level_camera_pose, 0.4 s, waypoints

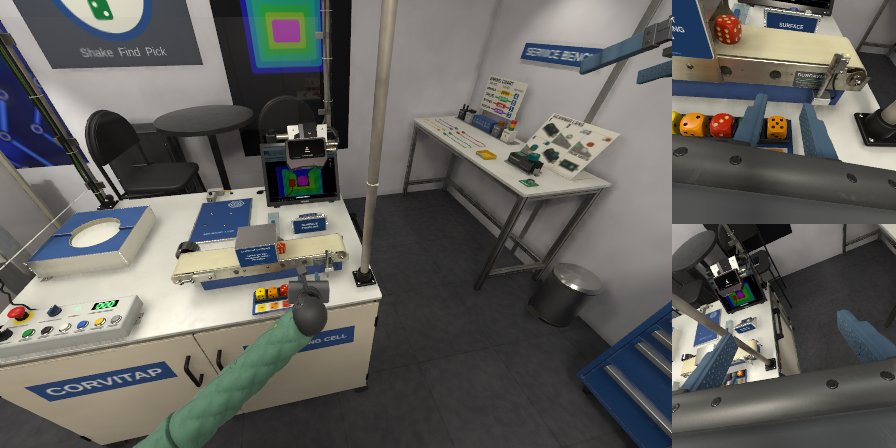R 436 59 458, -22 49 84, 98 14 17, 110. L -87 627 540, -10 39 91, 99 8 8, 37. Base. Camera 1603, 0 61 79, 100 0 0
R609515365478549584598514517110 L478657385490539591599508508037 B500500500

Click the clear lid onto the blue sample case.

L468641414513564576593520468037
